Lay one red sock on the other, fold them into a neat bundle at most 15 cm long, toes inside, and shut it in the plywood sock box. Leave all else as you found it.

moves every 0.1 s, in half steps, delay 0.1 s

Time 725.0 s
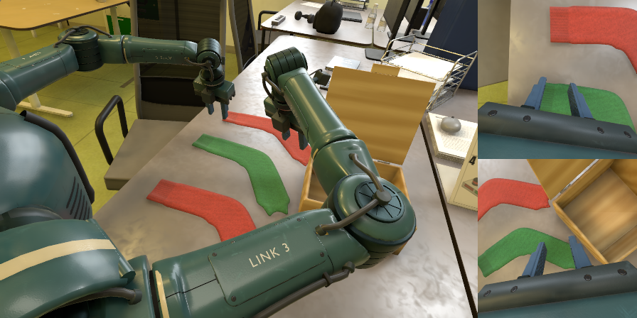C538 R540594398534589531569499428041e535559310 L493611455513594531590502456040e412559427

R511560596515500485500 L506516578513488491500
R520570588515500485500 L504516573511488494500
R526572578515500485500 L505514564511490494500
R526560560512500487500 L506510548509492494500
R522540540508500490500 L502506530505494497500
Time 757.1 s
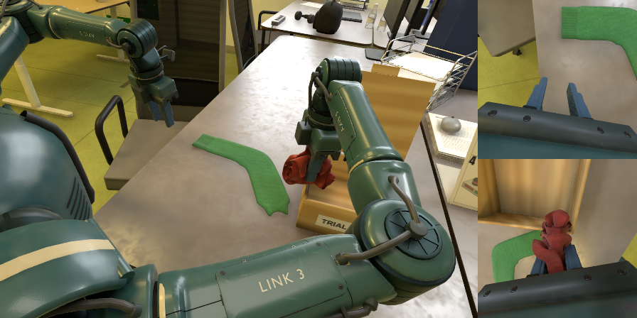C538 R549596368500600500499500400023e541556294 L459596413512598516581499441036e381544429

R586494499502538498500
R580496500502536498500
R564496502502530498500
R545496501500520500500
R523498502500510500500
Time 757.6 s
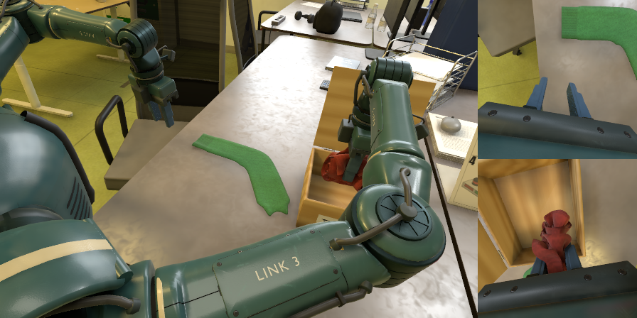C538 R567595368501600501471501404023e540555299 L459596413512598516581499441036e381544429

hold
hold
R500500500
R502502502500502500500
R510518510
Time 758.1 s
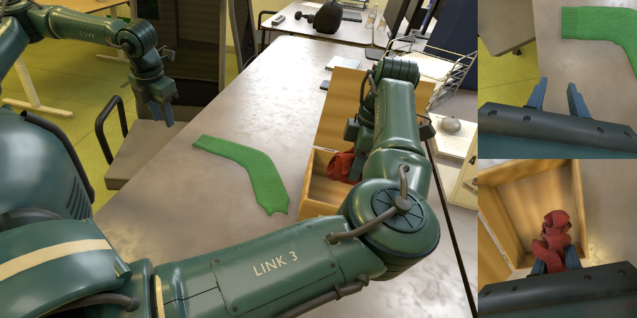C538 R569595368501600501470501405023e540554299 L459596413512598516581499441036e381544429

R520538518
R522566520
R519584515
R510592508
R503586504
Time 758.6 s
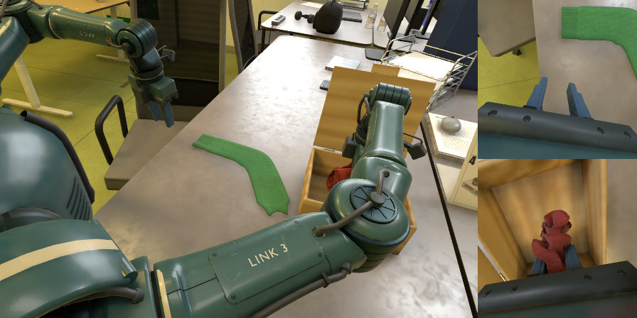C538 R573613372501600500470500405023e538562305 L459596413512598516581499441036e381544429

R500568500
R500548500
R500536500
R500528500500500500540
R500518500498500500540
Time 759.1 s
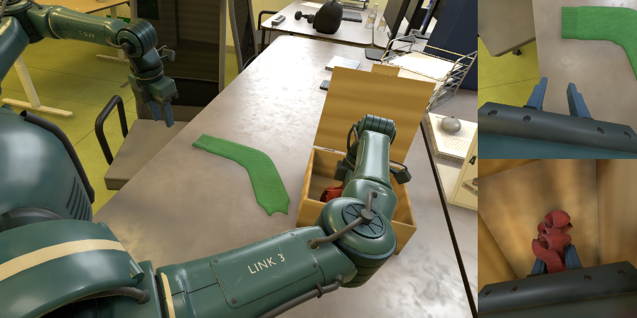C538 R573625372501600501470501405023e537568305 L459596413513598516581499441036e381544429

R500510500498500500540
R500504500500500500540
R502502500500500500540
hold
hold
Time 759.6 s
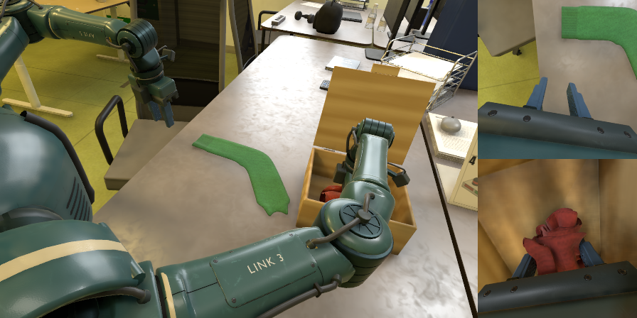C538 R573626372501600500470500404072e537569306 L459596413512598516581499441036e381544429

hold
hold
hold
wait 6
R500478500
R500450502
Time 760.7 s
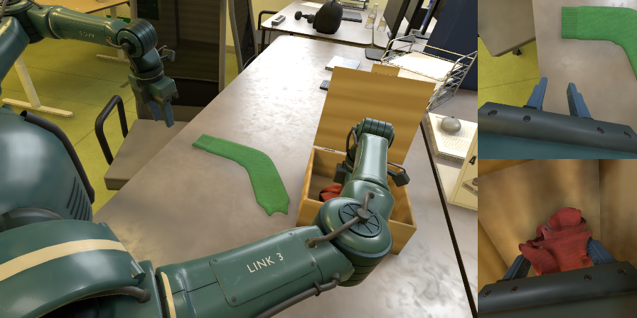C538 R573626372501600500470500404085e537568306 L459596413512598516581499441036e381544429

R501420504502500500500
R500402510506500499525
R495394524514500497500
R487398539523500493500
R482404553531500490500
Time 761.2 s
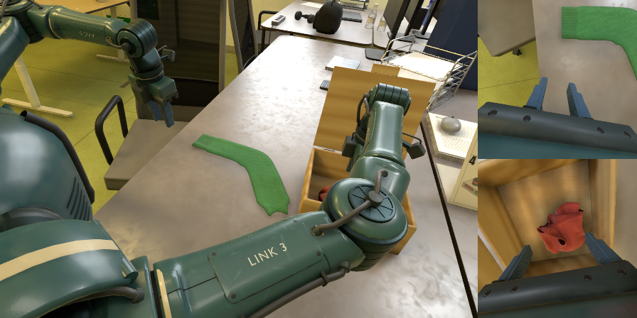C538 R573602375503600507470508405104e538557304 L459596413512598516581499441036e381544429

R480410561536500489500
R476412564538500488500
R478414562538500488500
R480414561538500488500
R484418562539500490500
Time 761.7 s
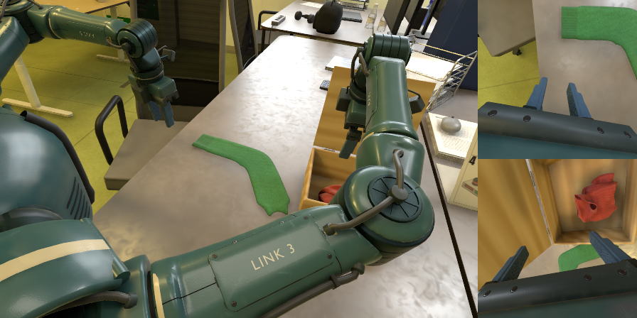C538 R567578392513591540473542413110e538551301 L459596413512598516581499441036e381544429

R489426569537500491500
R496434574536500489500
R503454567529500490500
R510474551519500494500
R508488529511500496500
